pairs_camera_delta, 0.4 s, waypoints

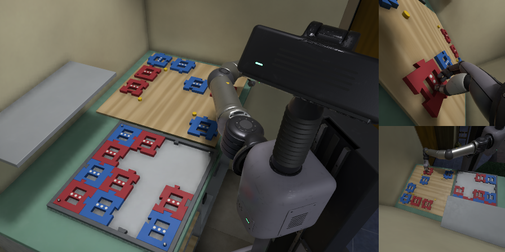R 165 -175 1341, -13 62 78, -95 -29 7, 15, tips 8 33 104, 18 61 105, 3 60 105, -8 34 54. Base. Camera 1655, 0 -73 -69

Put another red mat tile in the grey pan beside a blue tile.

position x=+0 y=-2 z=-3 rotation rx=+0.2 ry=+0.7 rz=+0.5 grip=+1 thumb thumb_x=+0 thumb_y=+0 thumb_z=+0 index index_x=+0 index_y=+0 index_z=+0 middle middle_x=+0 middle_y=+1 middle_z=+1 ring ring_x=+0 ring_y=+0 ring_z=-1 | base forward=+0 left=+0 turn_left=+0.0
